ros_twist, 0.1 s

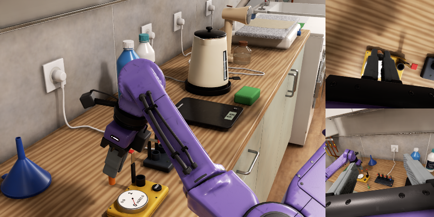R 376 92 450, 33 94 -7, 94 -33 4, 94. L 315 638 103, 23 26 -94, 76 -65 0, 12. Camera -328 744 528, 86 -29 -41, -32 -95 -1

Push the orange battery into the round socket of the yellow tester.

right_twist: {linear: {x: 0.000, y: 0.000, z: 0.000}, angular: {x: 0.00, y: 0.00, z: 0.00}}
right_gripper: {position: 0.094}
left_twist: {linear: {x: 0.075, y: -0.133, z: -0.010}, angular: {x: -0.03, y: -0.07, z: -0.09}}
left_gripper: {position: 0.000}
